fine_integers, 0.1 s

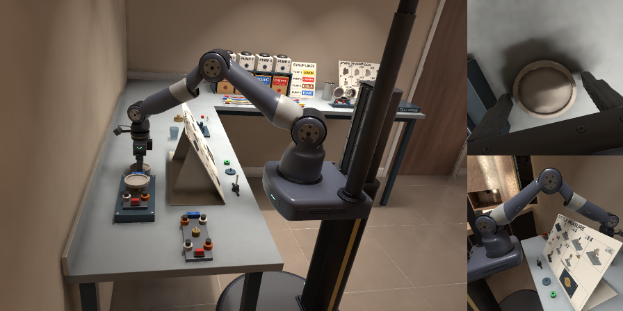R 610 -239 25, 0 0 -100, 1 -100 0, 96. Base. Camera 554 989 676, -22 -88 -43, -98 19 11
60991,-23903,2505,31404,117,11,9605,0,0,0

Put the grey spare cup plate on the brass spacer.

60962,-23956,2106,31405,115,16,9605,8,-11,-3
